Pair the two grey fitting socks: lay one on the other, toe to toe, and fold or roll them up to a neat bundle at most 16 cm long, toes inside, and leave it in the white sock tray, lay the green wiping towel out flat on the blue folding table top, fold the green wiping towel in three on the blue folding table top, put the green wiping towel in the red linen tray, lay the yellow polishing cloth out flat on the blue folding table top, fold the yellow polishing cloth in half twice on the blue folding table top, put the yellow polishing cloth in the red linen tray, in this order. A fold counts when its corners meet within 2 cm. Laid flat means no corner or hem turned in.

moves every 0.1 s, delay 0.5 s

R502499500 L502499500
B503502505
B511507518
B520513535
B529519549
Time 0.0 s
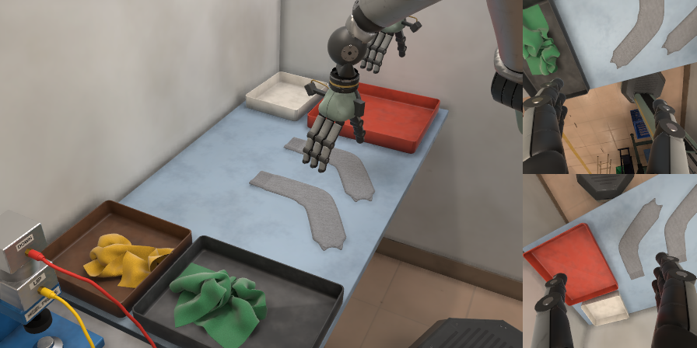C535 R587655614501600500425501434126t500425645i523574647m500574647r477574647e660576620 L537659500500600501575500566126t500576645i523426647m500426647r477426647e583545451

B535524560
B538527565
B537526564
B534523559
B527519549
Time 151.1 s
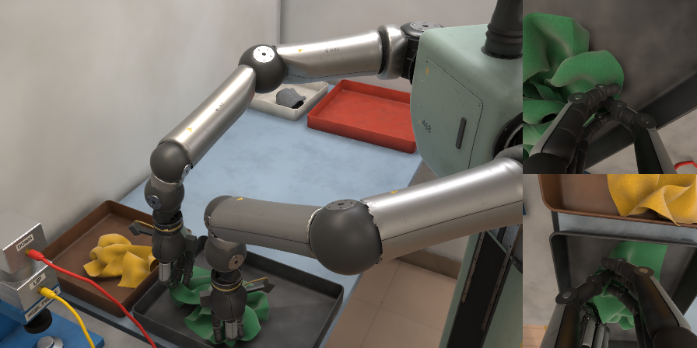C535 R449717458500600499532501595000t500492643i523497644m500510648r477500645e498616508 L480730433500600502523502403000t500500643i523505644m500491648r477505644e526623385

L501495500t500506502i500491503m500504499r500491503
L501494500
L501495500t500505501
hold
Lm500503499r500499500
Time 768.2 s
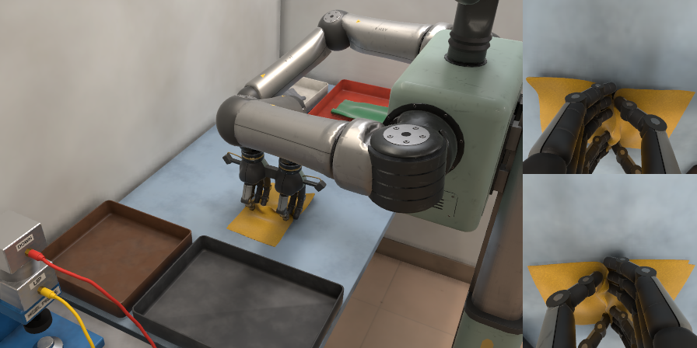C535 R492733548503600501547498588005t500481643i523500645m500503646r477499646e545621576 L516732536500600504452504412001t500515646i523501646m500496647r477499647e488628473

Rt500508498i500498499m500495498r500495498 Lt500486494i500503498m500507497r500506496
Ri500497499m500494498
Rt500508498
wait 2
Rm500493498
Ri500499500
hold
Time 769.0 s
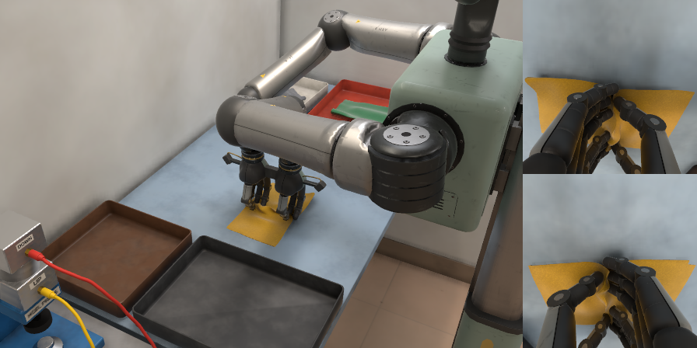C535 R492733548503600501547498588003t500482643i523498644m500503646r477500646e545621576 L516732536500600504452504412001t500514645i523504645m500495647r477500646e488628473

Rt500508497r500494497
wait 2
R501501499 L501501499
L501500499
R501500499
L501499498
R500499499
L501498499
R501499499 Lr500506498
R501497499 L502497499
R501495499 L502496498
R500494499 L501494498
R500494499 L500494499
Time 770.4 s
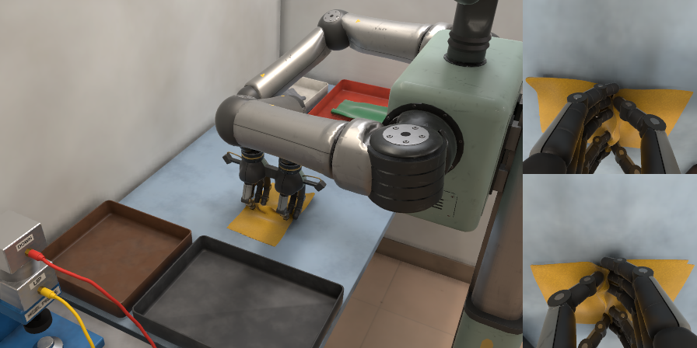C535 R492733548503600501547498588003t500482643i523497644m500503647r477498646e545621576 L516732536500600504452504412001t500513645i523504645m500495647r477500646e488628473

R500493498 L500494499
R500493498 L501493499
R501494499 L500493500
R501494499i500499500 L500494500
R501493499 L501494499
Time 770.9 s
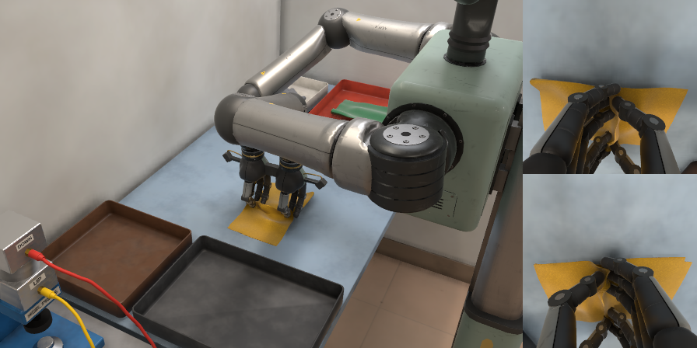C535 R492731548503600501547498588002t500483643i523497644m500503647r477497645e545619577 L517730536501600504452504412000t500512645i523505644m500494647r477503645e487627473

R500493499t500507498 L501494497
R500495499m500492497 L500495497
Rt500507498
L501499499
R501499499
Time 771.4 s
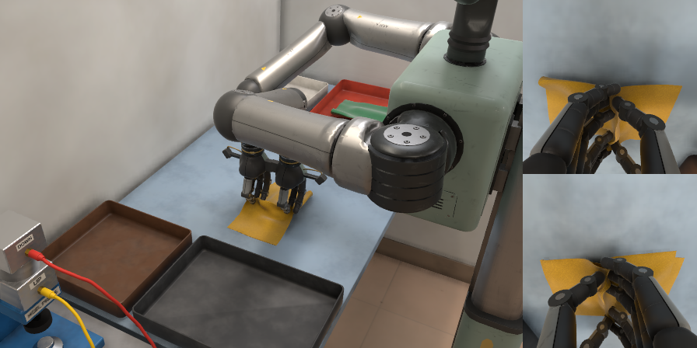C535 R492727548503600501547498588002t500484643i523496644m500503647r477497645e546617577 L517727536500600504452504412000t500512645i523505644m500494647r477503645e487625473

Ri500499500
hold
hold
R500500499 L500501499
R500502499 L500503499
R501504499 L501504499
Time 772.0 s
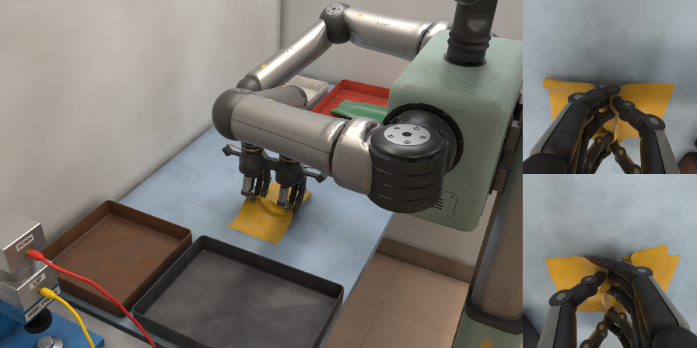C535 R492726548503600501547498588001t500484643i523495644m500503648r477496645e546617577 L516726536500600504452504412000t500512645i523505644m500494647r477503645e487624472

R501505499 L501505499
R501506499 L501506498
R501505499 L501505498
R500504499 L501504499
R500503499 L500503499
Rt500508497
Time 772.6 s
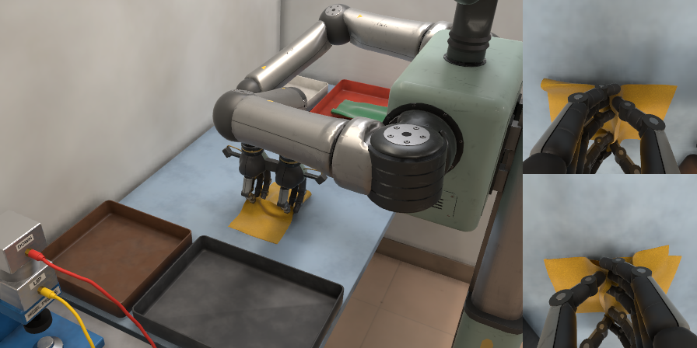C535 R492728548503600501547497588001t500484643i523495644m500503648r477496645e546618577 L517728536501600504452504412000t500512645i523505644m500494647r477503645e487626473

L500500499
hold
Rm500491496
Rm500492496r500498499 Li500499500
Rt500503499i500507502m500499498r500505501 Lt500495497i500492502m500501498r500496500
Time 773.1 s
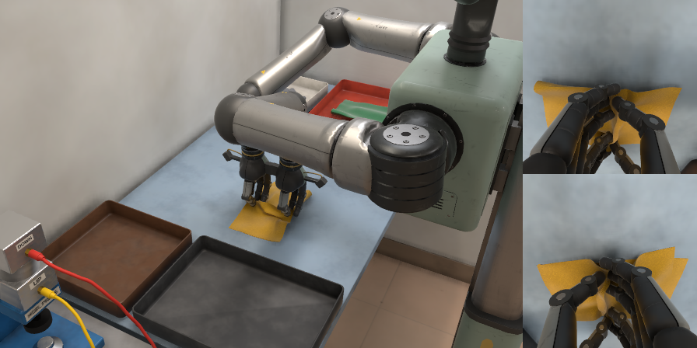C535 R492731548503600501547498588001t500485643i523495644m500503648r477496645e545619577 L516730536500600504452504412000t500512645i523505644m500494647r477503645e487627473

Rt500494501i500518502m500512499r500518502 Lt500507500i500481503m500489500r500482502
Rt500488502i500523502m500520499r500526502 Lt500515500i500477502m500482499r500474501
Rt500487502i500525501m500521500r500522501 Lt500518501i500476501m500481500
Rt500491501i500518501r500517500 Lt500513500i500483500m500487500r500484500
Rm500507500 Lt500506500m500494500
Rr500504500
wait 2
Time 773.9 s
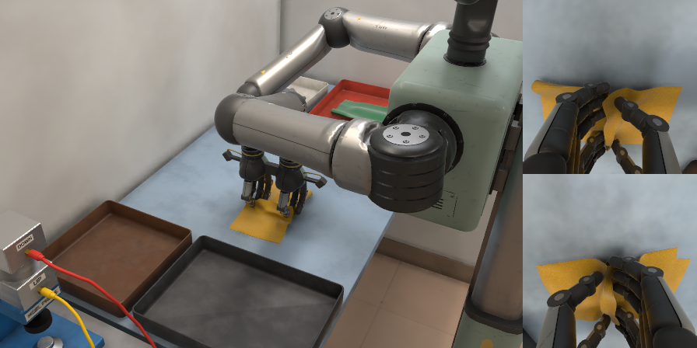C535 R492731548503600501547498588025t500477645i523515646m500519647r477518647e545619577 L517730536501600504452504412024t500522645i523484646m500480646r477482646e488627473

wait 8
R501495499 L501496499499500501500e503492503
R501490499 L501491498
R501486499500500501500 L501486499499500500500e501486503
R502483499499501502500 L501483498498500499500e502483505
R502481501498501502500 L499481498497501500500
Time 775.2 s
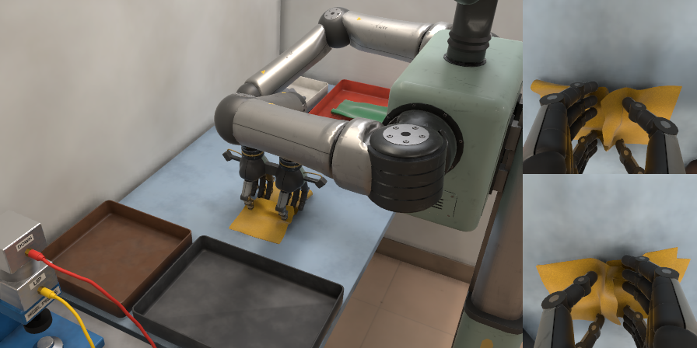C535 R492731548503600501547498588036t500472645i523526647m500526647r477526647e545619577 L516730536501600504452504412036t500528645i523474646m500474646r477474647e488627473

R503481502498500502500 L497482497e501482501
R506487504496500503500 L493487492502500498500
R506491506493500504500 L489491487506500496500
R508495507493500503500 L488495485507500496500
R507495507494500503500 L486495486506500497500
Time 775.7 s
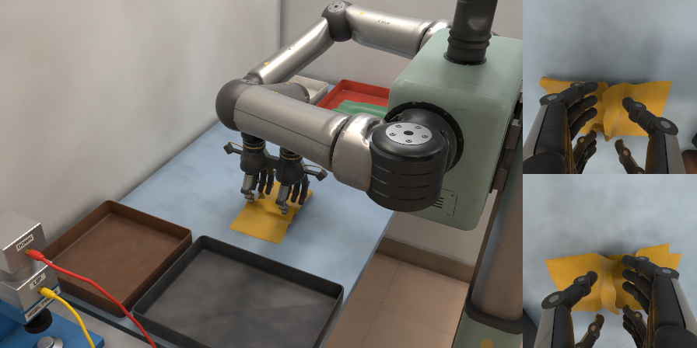C535 R493722549500600499548500588036t500472645i523526647m500526647r477526647e548614580 L516722536500600501451500413036t500528645i523474646m500474646r477474647e489619475

R508497508495500503500 L486497487505500497500
R509497508495500503500 L485498488505500497500
R510497509495500503500 L485498488505500497500
R510498508495500503500 L484499489505500497500e486499475
R512502507 L483502492
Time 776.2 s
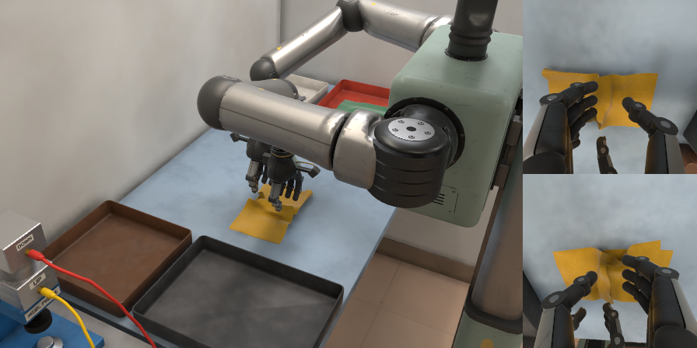C535 R496719552495599490548512587036t500472645i523526647m500526647r477526647e559612588 L511718531505599509452510413036t500528645i523474646m500474646r477474647e479615463

R512505507 L483504495501500499500
R511506506 L483506499
R512509504 L485510498
R510508502 L488507500
R507506500 L492505500
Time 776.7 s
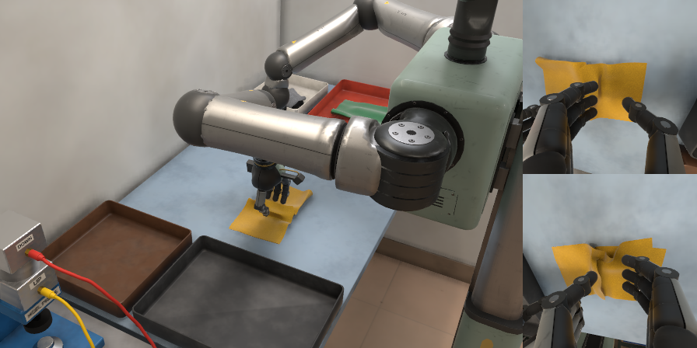C535 R501719557490598482547521586036t500472645i523526647m500526647r477526647e571615595 L502718526510598517452520414036t500528645i523474646m500474646r477474647e471615451

R504503499
hold
hold
R500501499 L500502499
R499504500 L499505500
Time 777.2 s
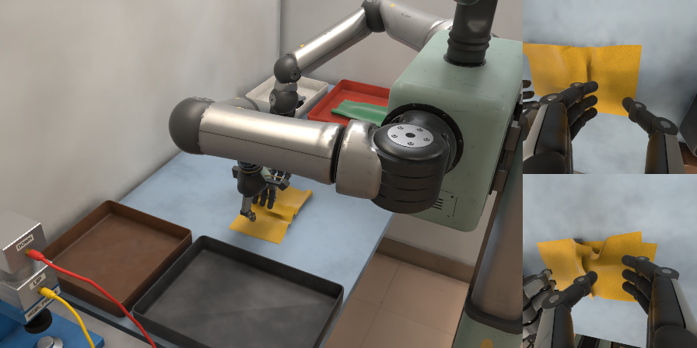C535 R506723559490598482547521586036t500472645i523526647m500526647r477526647e575617596 L494722526510598517452520414036t500528645i523474646m500474646r477474647e470618449

R499508500 L499508500
R499510499 L500510500
R499511499 L500512500501500500500
R500510500 L500512500e503507504
R500508499 L500510499
R500505499499501501500 L500507499
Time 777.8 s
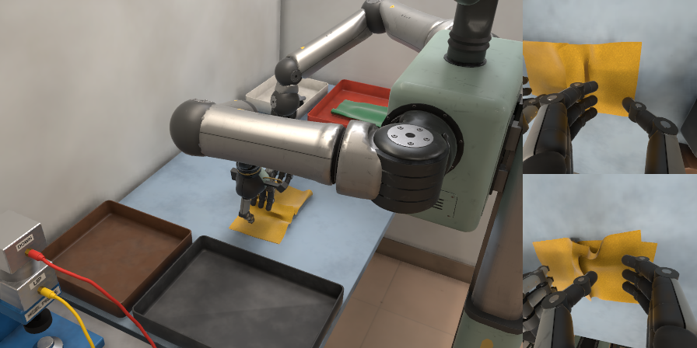C535 R506724560490598482547521586036t500472645i523526647m500526647r477526647e574618596 L494724526510598517453520414036t500528645i523474646m500474646r477474647e471619450

R501503499
hold
L500499499
hold
hold
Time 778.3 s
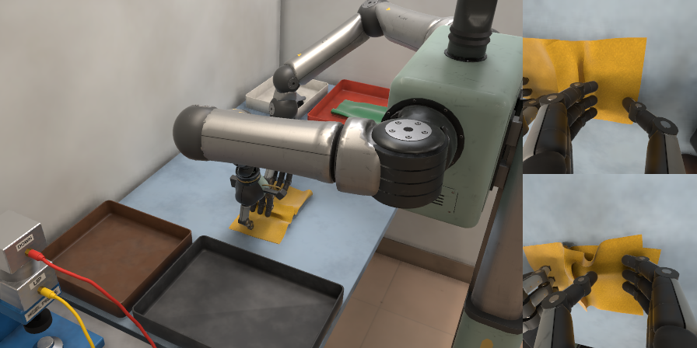C535 R506730560490598481547521586036t500472645i523526647m500526647r477526647e573620595 L494730527511598518453521414036t500528645i523474646m500474646r477474647e472623451

L500500499
L501502499
L501502499
L501502499
hold
Lt500502501
L501502499
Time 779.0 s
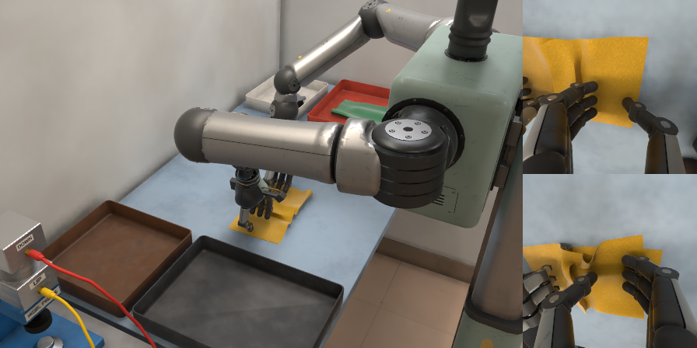C535 R506730560489598481548522585036t500472645i523526647m500526647r477526647e573620595 L494731527510598518453521414035t500527644i523474646m500474646r477474647e472623451

hold
hold
Lt500503501
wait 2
R500500499
hold
Lt500504501
R500500498 Lt500504502
R500501498
hold
R501500499
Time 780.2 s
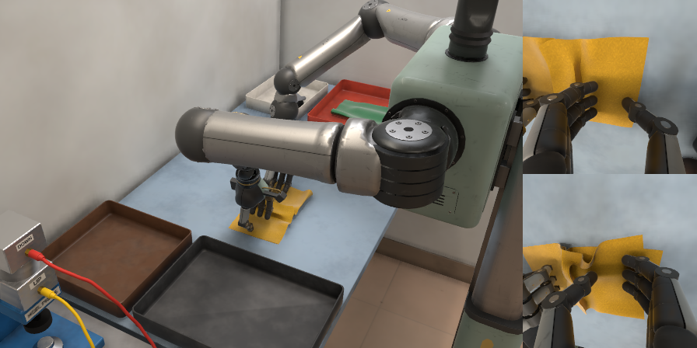C535 R506731560489598481548522585036t500472645i523526647m500526647r477526647e573620595 L493731527510598517452520414035t500527644i523474646m500474646r477474647e472623451

R501500499
R501501500 Lt500504501
R502501503 L501502499
R504501505
R504501506r500501500
R505501505i500502500
R505501505r500502500
